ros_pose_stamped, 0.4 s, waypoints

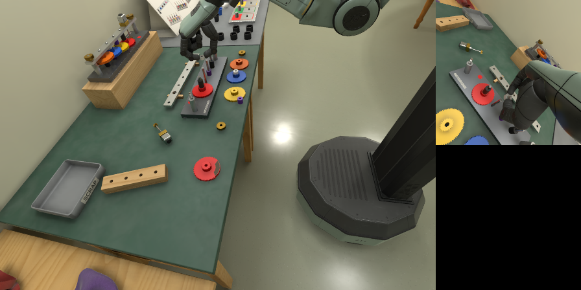R 688 35 931, -1 0 -100, 94 34 -1, 4, tips 22 39 129, 24 70 131, 8 53 78, -13 51 69. Base. Camera 448 663 1310, 24 -58 -78, -97 -20 -15
pose: {position: {x: 0.6884, y: 0.0354, z: 0.9309}, orientation: {x: -0.573, y: -0.820, z: 0.002, w: 0.002}}
gripper: {position: 0.0036}
thumb: {thumb_x: 0.0219, thumb_y: 0.0390, thumb_z: 0.1290}
index: {index_x: 0.0242, index_y: 0.0703, index_z: 0.1306}
middle: {middle_x: 0.0081, middle_y: 0.0532, middle_z: 0.0780}
ring: {ring_x: -0.0135, ring_y: 0.0511, ring_z: 0.0695}
base: {forward: 0.0000, left: 0.0000, turn_left: 0.000}

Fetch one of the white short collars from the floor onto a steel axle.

pose: {position: {x: 0.6917, y: 0.0380, z: 0.9098}, orientation: {x: -0.573, y: -0.819, z: 0.001, w: 0.001}}
gripper: {position: 0.0000}
thumb: {thumb_x: 0.0221, thumb_y: 0.0430, thumb_z: 0.1277}
index: {index_x: 0.0246, index_y: 0.0663, index_z: 0.1286}
middle: {middle_x: 0.0081, middle_y: 0.0527, middle_z: 0.0787}
ring: {ring_x: -0.0135, ring_y: 0.0512, ring_z: 0.0695}
base: {forward: 0.0001, left: 0.0000, turn_left: 0.000}
